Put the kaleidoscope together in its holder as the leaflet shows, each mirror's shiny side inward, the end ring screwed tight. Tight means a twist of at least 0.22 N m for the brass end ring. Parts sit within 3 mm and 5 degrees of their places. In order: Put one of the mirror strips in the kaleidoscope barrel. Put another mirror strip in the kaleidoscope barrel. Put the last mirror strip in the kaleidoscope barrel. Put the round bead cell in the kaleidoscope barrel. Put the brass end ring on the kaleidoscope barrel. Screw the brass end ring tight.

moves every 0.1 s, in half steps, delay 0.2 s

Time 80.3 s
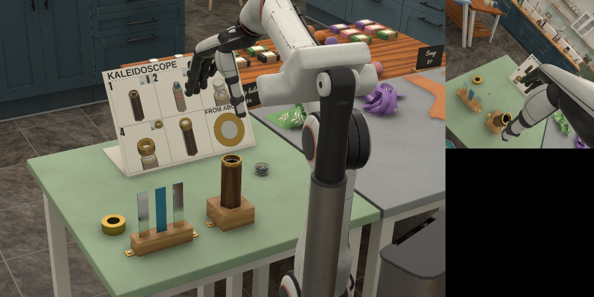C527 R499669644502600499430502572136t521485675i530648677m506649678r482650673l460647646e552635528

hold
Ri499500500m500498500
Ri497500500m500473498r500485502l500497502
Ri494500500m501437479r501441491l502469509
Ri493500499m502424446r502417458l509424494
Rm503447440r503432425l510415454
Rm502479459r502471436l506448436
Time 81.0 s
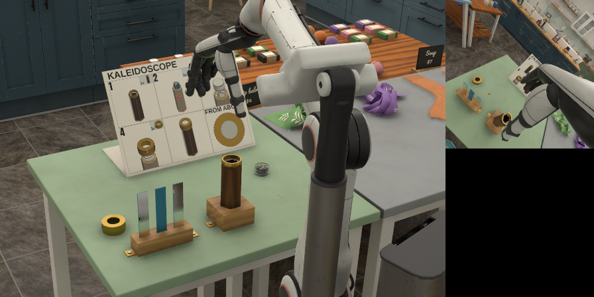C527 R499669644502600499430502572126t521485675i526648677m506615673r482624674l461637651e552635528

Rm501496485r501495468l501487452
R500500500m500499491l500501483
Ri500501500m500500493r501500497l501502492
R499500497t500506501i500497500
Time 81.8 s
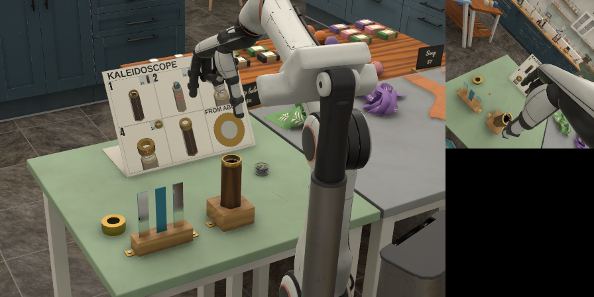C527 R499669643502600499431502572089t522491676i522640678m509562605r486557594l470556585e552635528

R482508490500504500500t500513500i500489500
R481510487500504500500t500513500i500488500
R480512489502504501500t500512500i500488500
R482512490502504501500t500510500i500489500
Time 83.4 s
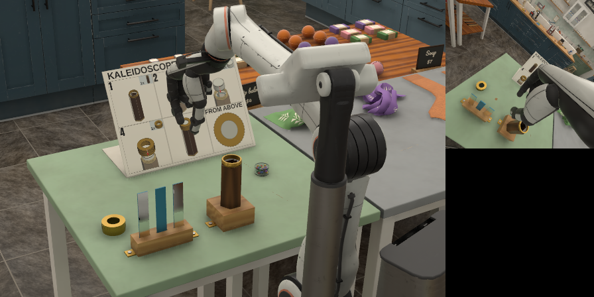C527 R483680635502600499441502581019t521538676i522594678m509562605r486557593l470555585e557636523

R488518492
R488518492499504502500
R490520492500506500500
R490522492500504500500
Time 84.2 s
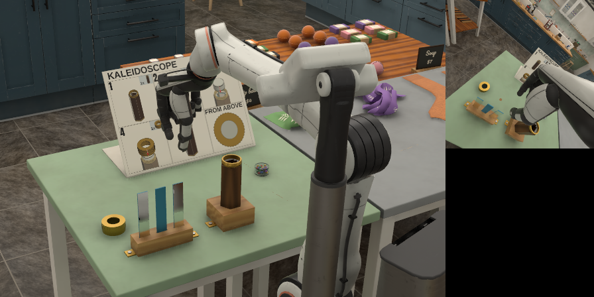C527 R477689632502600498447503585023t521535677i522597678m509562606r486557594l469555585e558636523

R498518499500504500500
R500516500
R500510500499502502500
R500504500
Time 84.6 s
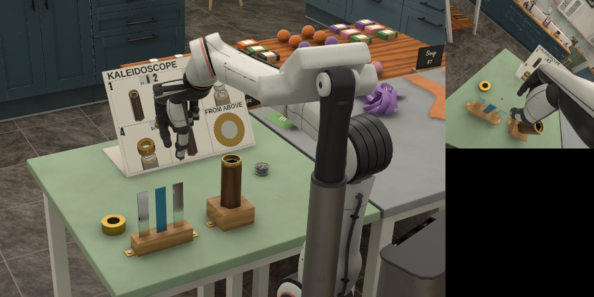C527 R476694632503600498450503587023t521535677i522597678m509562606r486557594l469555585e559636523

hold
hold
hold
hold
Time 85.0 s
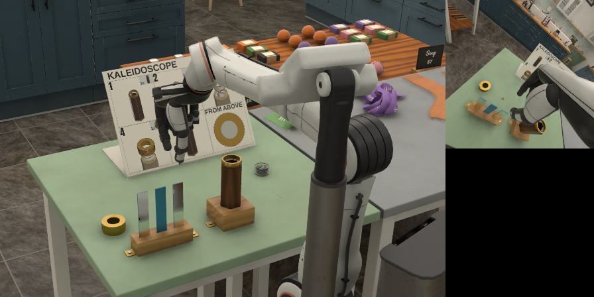C527 R475695632502600498451502587023t521535677i522597678m509562606r486557594l469555585e559636523

hold
R503498499
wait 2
R502500501t500502500i500499500
R503504499
R503510497t500502500
R504518493i499499500
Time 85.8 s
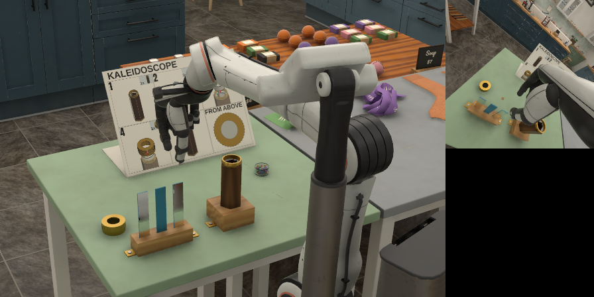C527 R476695632502600498451502587022t521536677i522597678m509562606r486557594l469555585e559636522

R505522491t500502500i499498500
R507528492
R509534492t500502500i500497500
R508536494
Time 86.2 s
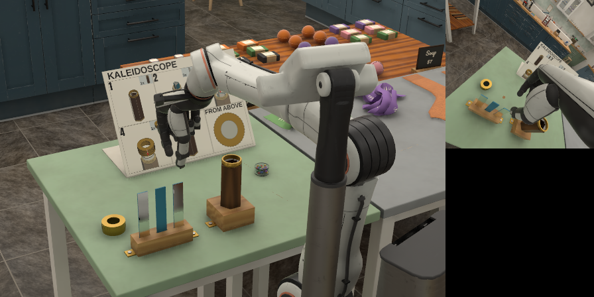C527 R476699631502600498451503587020t522538677i521596678m509562606r486557594l469555585e560637521

R506536494t500502500i500497500
R504536495
R503536497
R503532497t500502500i500498500
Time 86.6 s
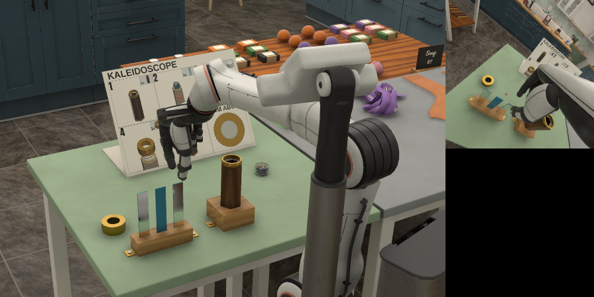C527 R478707629502600498451503587016t522540677i522593679m509562606r486557594l469555585e561637520

R503526499
R501518498t500506499i501494499m500500499r500500499l501500499
R500512500t499502499i500498499m499500500r500500501l501500500
R500506500t499500500
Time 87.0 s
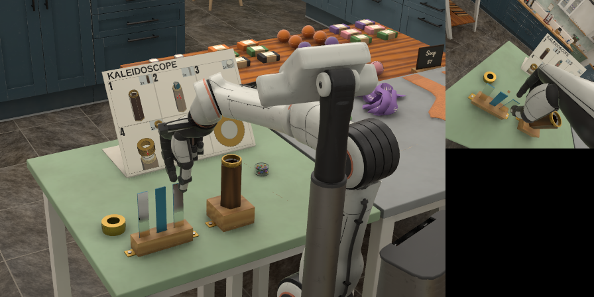C527 R478714629502600498451503587013t522542677i522591679m509562606r486557594l469555585e561637520

Rr500500501
hold
Ri500501501
Rt500504500i500499501
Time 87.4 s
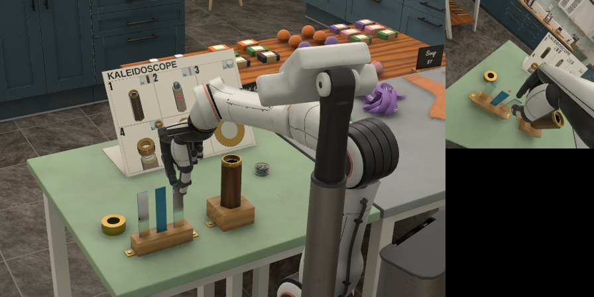C527 R478716629502600498451503587010t521543677i522588678m508562606r486557594l470555585e561637520

R503498499t500503499i501500500
Rt500508498i501494498m499500498r500501498l500500498
R501498498t500505500i501494500m499500500r499500500l500500499
Rt500502501i500498501l500500501
Rt500501501i500498501r500500501l500500501
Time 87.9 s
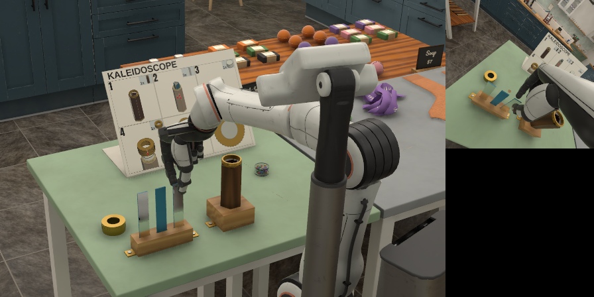C527 R478716628502600498451502587003t521549676i524585677m508562605r486557593l470555584e561637520

Rt500504500i501495500
Rt500505500i501494500
Rt500505500i500494500
Rt500505500i500494500
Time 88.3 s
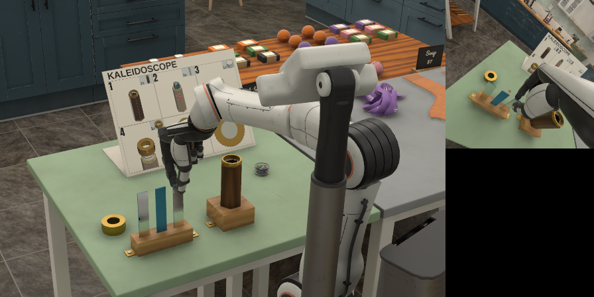C527 R478716628502600498451502587000t521553677i524580679m507562605r486557594l469555585e561637520

Rt500505500m501500500
Rt501505498i501494497m501500499r500500499l501500499
Rt501510496i501488495m501500496r500500496l501500496
Rt502515494i502485493m501500495
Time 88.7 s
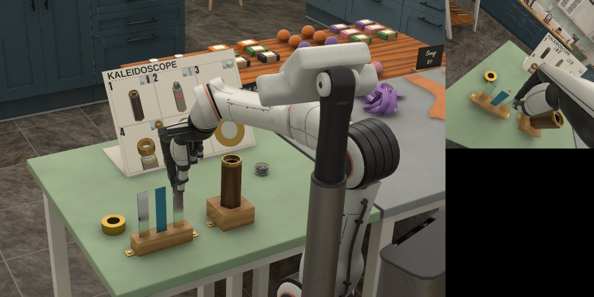C527 R478716628502600498451502587000t521556678i524577679m508562605r486557594l470555585e561637520

Rt501514495m501500495r500500496l501501496
Rt501514495i502485494m501500496r500500496l501501496
R502492501m500500496r500500496
R502486501m500500496r500501496l500501497
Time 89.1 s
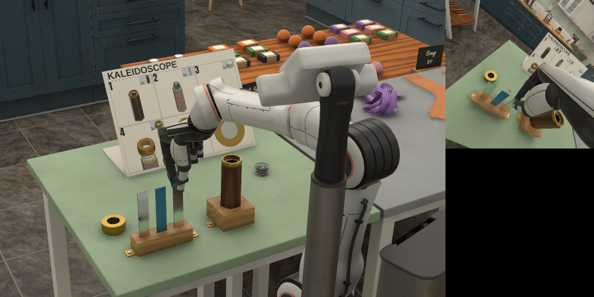C527 R478716628502600498451503587000t521557676i524576678m509562600r486557589l470556580e561637520

R502478501m500500496r500501496l500501497
R502472501m500500496r499501496l500501497
R502464501m500500496r499501496l500501497
R502458501m500501496
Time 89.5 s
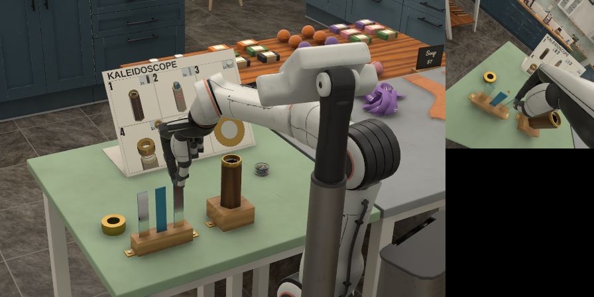C527 R478713628502600498451502587000t521557676i523576678m509562594r486558584l470557576e561637519

R502458501r500502498l500501498
R499456502m500502498l500501499
R499454502
R500454500r499502499
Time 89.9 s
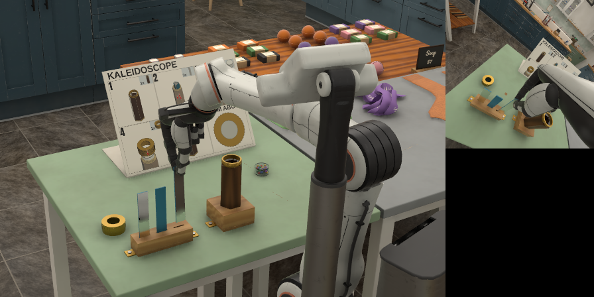C527 R478704629502600498451502587000t520557676i523576678m509563590r486559581l469559573e562637518

R500456500
R500458500
R501458503
R503456503
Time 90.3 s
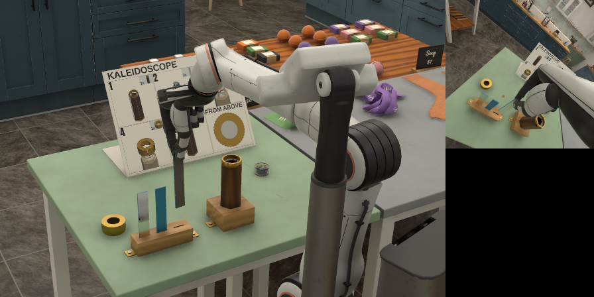C527 R478694629502600498451502587000t520557676i523576678m509564589r485561580l469559572e561637519

R506456502
R508456503
R509458505
R510458508
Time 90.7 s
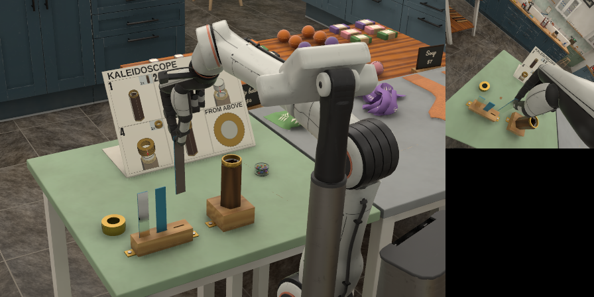C527 R479684629501600498451502587000t520557676i523576678m509564589r485561580l469559572e561637520

R512460508
R514462509
R517466512
R520468517
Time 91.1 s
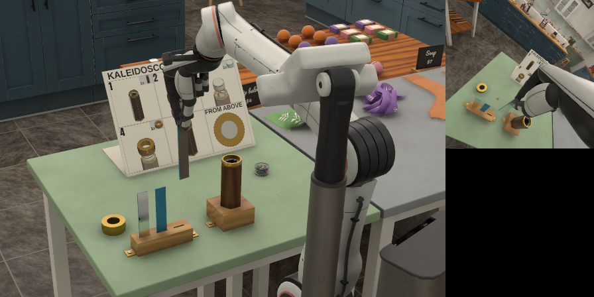C527 R481675631502600498451502587000t520557676i523576678m509564589r485561580l469559572e559637521

R525470521
R528472524
R530480525
R532486525
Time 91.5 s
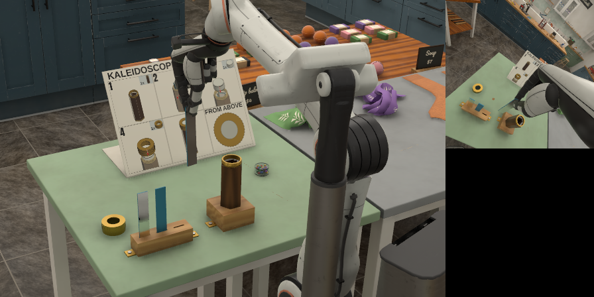C527 R486668635502600498451502587000t520557676i523576678m509564589r485561580l469559572e557636522

R533492528
R533496528501500498500
R533498528
R532498525
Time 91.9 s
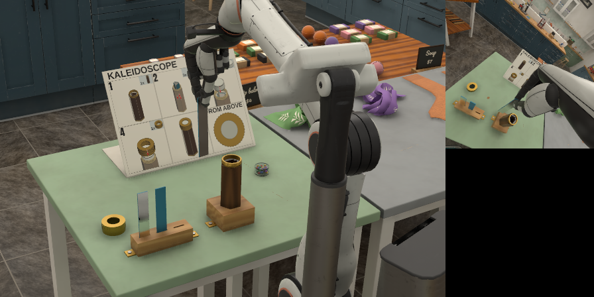C527 R493666640502600498451503587000t520557676i523576678m509564589r485561580l469559572e555636524

R533500526
R535502529
R533504528
R531506527
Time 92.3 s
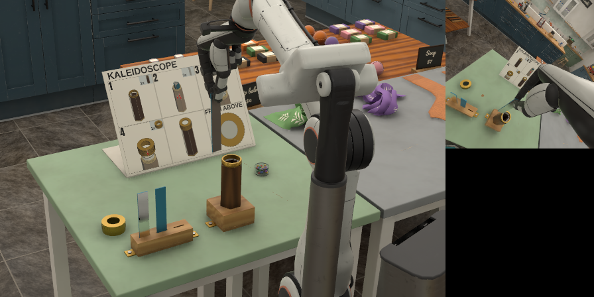C527 R500666646502600498450503587000t520557676i523576678m509564589r485561580l469559572e553636527

R526508523
R521510518
R517506512
R512504508
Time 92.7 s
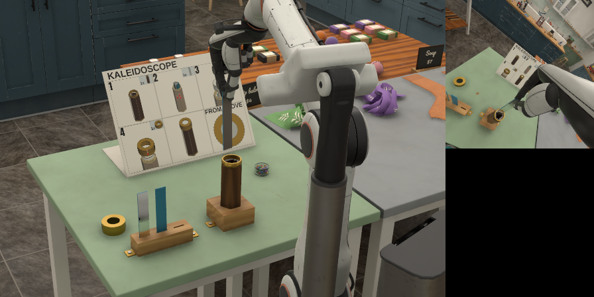C527 R506668652502600498450503587000t520557676i523576678m509564589r485561580l469559572e551635530

R507502504
hold
hold
hold
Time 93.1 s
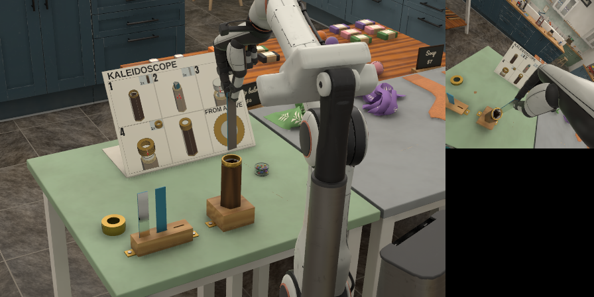C527 R509669654502600498451503587000t520557676i523576678m509564589r485561580l469559572e551635531

hold
R500502500502502501500
R500504500
R501506498501504503500
R501508498501508503500
R501510496503510503500
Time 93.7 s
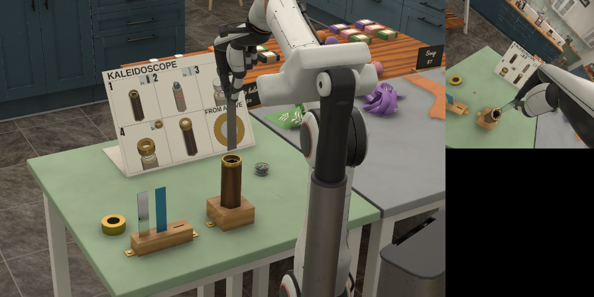C527 R508669654502600499451502587000t520557676i523576678m509564589r485561580l469559572e551635530

R499512497503510503500
R499512497504508501500
R501510498504508501500
R501506498
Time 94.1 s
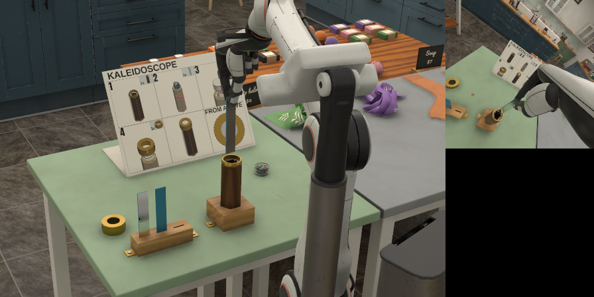C527 R508672654500600500457499590000t520557676i523576678m509564589r485561580l469559572e552635527

R501504498502504501500
hold
hold
hold
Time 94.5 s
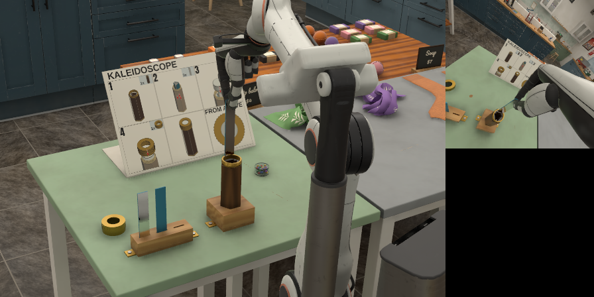C527 R508673654499600502461497592000t520557676i523576678m509564589r485561580l469559572e553636524

R502502501
R502506501
R500510500
R500510500500502500500
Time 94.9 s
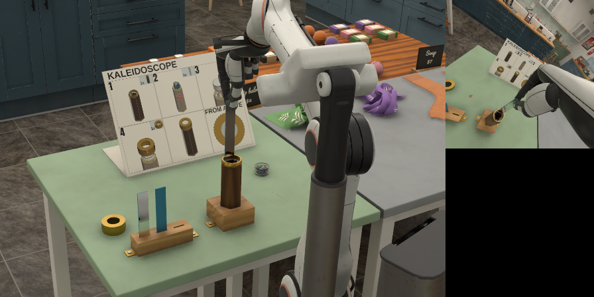C527 R508674654499600502462497592000t520557676i523576678m509564589r485561580l469559572e553636524

R500510500
R500508500
hold
hold
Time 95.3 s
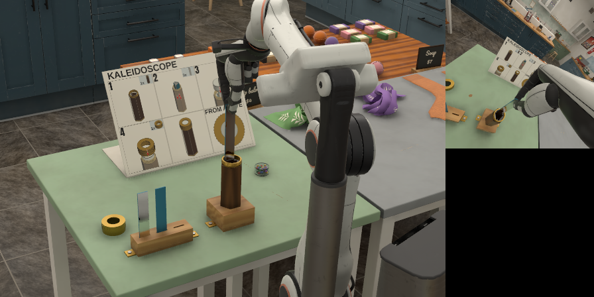C527 R508676654499600502463497593000t520557676i523576678m509564589r485561580l469559572e553636524

hold
R503500499
R503500497
hold
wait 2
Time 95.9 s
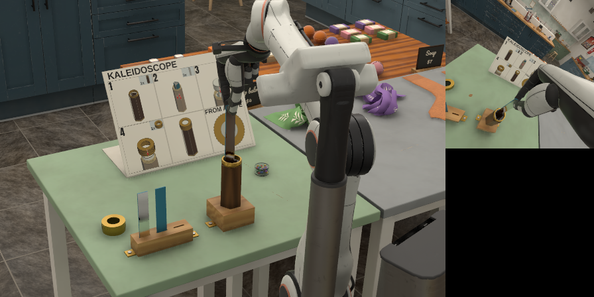C527 R508677654499600502463497593000t520557676i523576678m509564589r485561580l469559572e553636523

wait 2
R499498497
R499500497
hold
R500502500
R500502500
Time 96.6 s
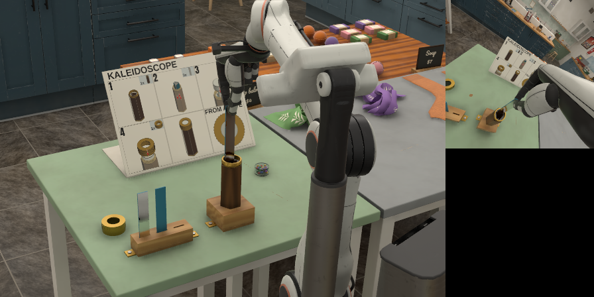C527 R508677653499600502463497593000t520557676i523576678m509564589r485561580l469559572e553636523

R500504500
R500504500
R500504500
R501504498
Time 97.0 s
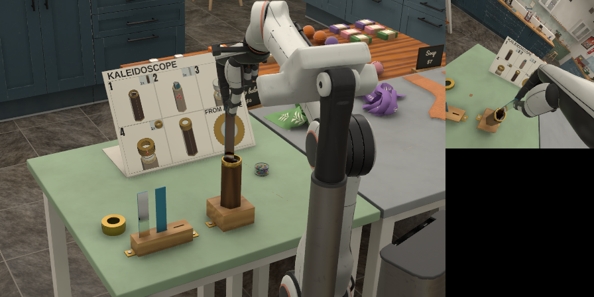C527 R508678653499600502463497593000t520557676i523576678m509564589r485561580l469559572e553636523

R503504499
hold
hold
hold
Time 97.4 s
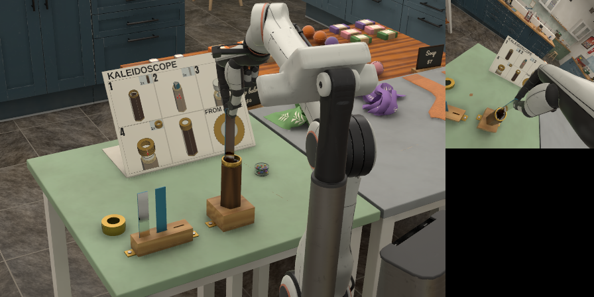C527 R508679653499600502463497593000t520557676i523576678m509564589r485561580l469559572e553636523

R500500500
R500504500
R500508500
R501510498
R501510498t501514496
R501510498
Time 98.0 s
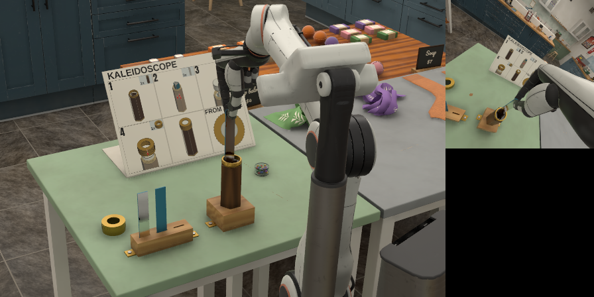C527 R508680653499600502463497593000t520557676i523576678m509564589r485561580l469559572e553636523

R501510498
R500508500
R500508500
R501510498
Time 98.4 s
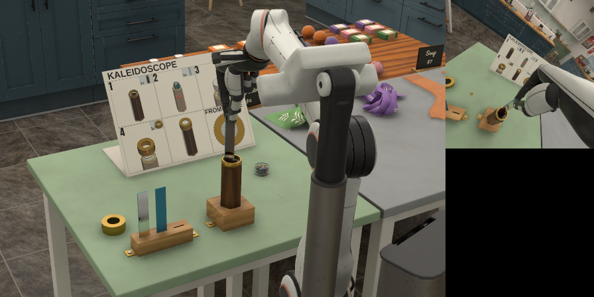C527 R508682653499600502463498593000t520558676i523576678m509564589r485561580l469559572e553636522

R501510498
R501510498
R500510500
R500510500
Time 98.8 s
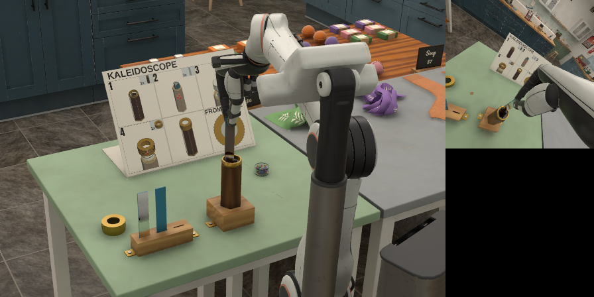C527 R508685653499600502463498593000t520558676i523576678m509564589r485561580l469559572e553636522

R501512498
R501510498
R500508500
R499510502
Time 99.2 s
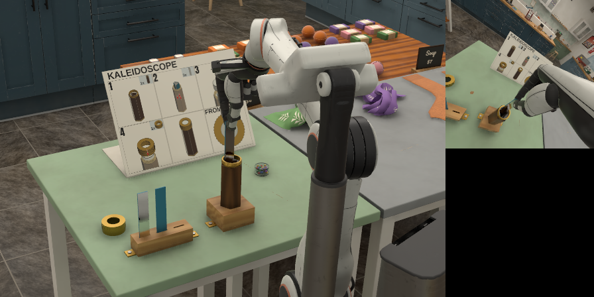C527 R508687653499600502463498593000t520558676i523576678m509564589r485561580l469559572e553636522

R500512500
R500510500
R500510500
R502510501
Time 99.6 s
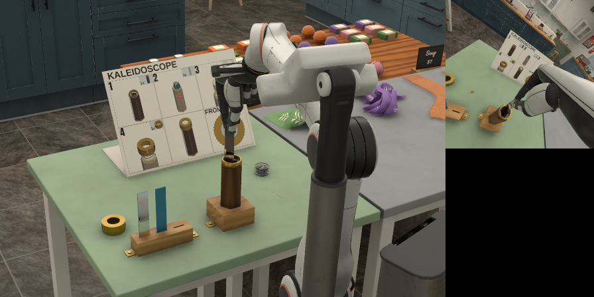C527 R508690653499600502463498593000t520558676i523576678m509564589r485561580l469559572e553636522

R502510501
R500510500
R500512500
R502512501
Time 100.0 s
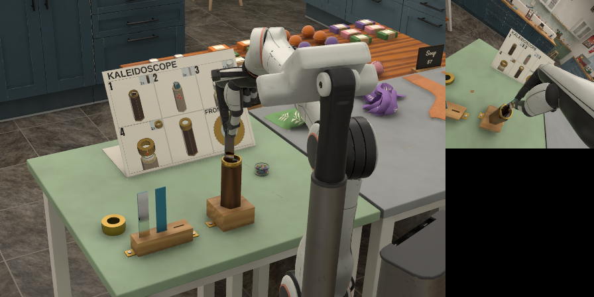C527 R508692653499600502463497593000t520558676i523576678m509564589r485561580l469559572e553636522

R502512501
R501510498
R501510498
R500510500
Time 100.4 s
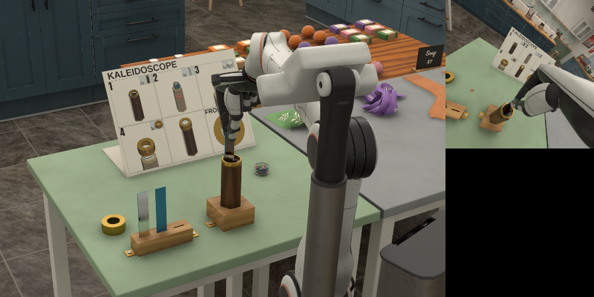C527 R508695654499600502463497593000t520558676i523576678m509564589r485561580l469559572e553636522

R502512501
R500512500
R501510498
R501510498
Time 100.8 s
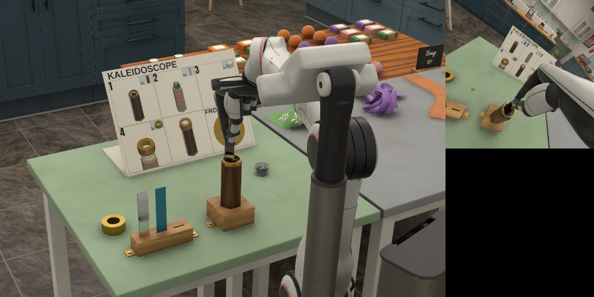C527 R508697654499600502463498593000t520558676i523576678m509564589r485561580l469559572e554636521

R500512500
R500512500
R500510500
R502510501
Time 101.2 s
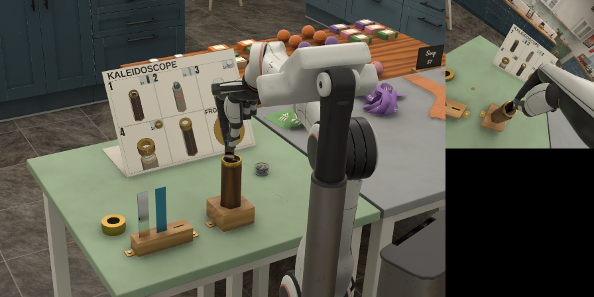C527 R508700653499600502463497593000t520558676i523576678m509564589r485561580l469559572e554636521

R502510501
R501510498
R501510498
R500510500
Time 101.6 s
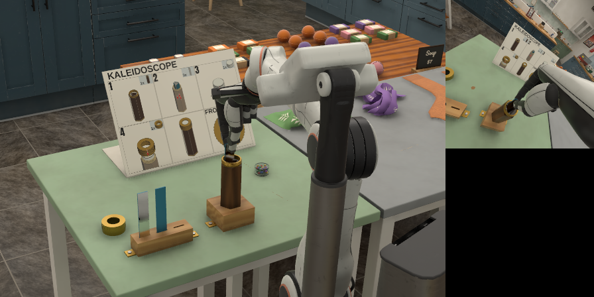C527 R508703654499600502463497593000t520558676i523576678m509564589r485561580l469559572e553636521

R500510500
R500510500
R500508500
R500506500
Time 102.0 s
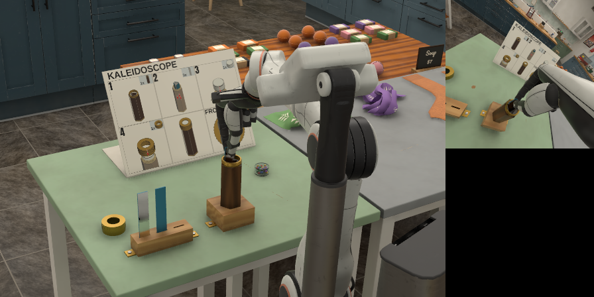C527 R508705653499600502463497593000t520558676i523576678m509564589r485561580l469559572e553636521

hold
hold
hold
Rt501508497i502491497
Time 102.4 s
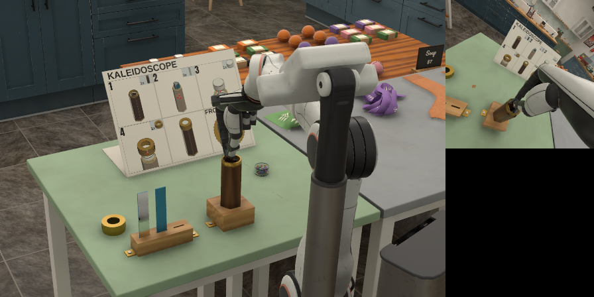C527 R508706653499600502463497593000t520558676i523576678m509564589r485561580l469559572e553636522

Rt500501500i500498500
Rt500499500i500501500
Rt500499500i500501500
Rt500498499i500502499
Rt500498500i499503500
Rt501493500i499507500m500498504r500498503l501498503
Rt501493500m500499505r501496505l501497504
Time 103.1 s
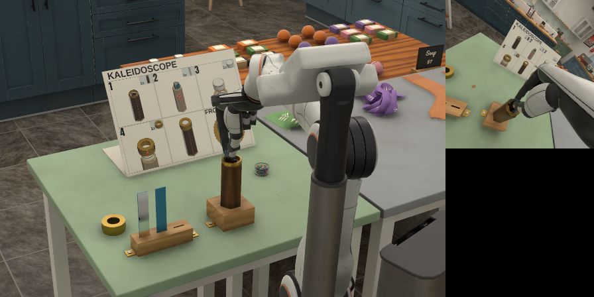C527 R508706653499600502463497593000t520554676i523578678m509564589r485561580l469559572e553636522

Rt501495500m500498510r500497509l501497508
Rm500500506r500500506
Rm499502505r500500504l501499505
Rm499500503r500500503
